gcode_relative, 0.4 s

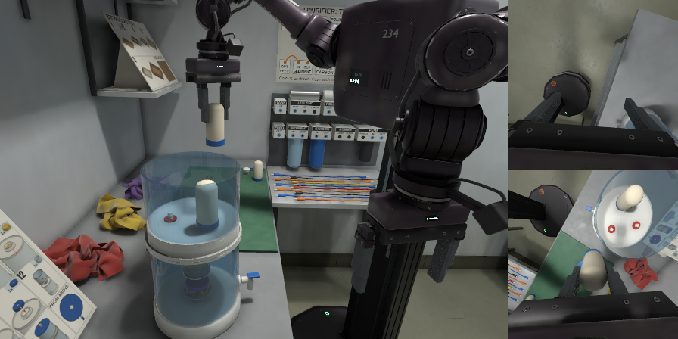R 467 -143 1192, 0 0 -100, 99 17 0, 41. L 384 299 1045, 0 0 -100, 94 -33 0, 110. Base. Camera 726 469 1322, -48 -80 -36, -86 50 3

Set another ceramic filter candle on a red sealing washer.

T1 G91 G1 X45.2 Y52.9 Z17.4 A-0.4 B0.3 C11.7 S31.5
T2 G91 G1 X-0.4 Y0.8 Z-0.1
